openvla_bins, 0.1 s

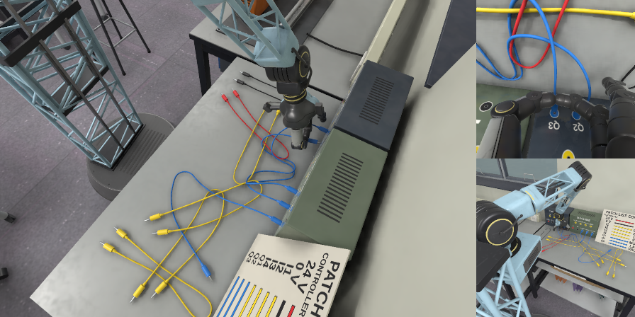R 213 -62 790, 35 57 74, 39 -81 44, 0, tips 0 -11 159, 30 94 177, 0 7 161, -30 94 177. Camera 712, 3 -46 -89

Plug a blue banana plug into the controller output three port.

129 127 128 128 128 128 1 128 128 128 128 128 128 128 128 128 128 128 128
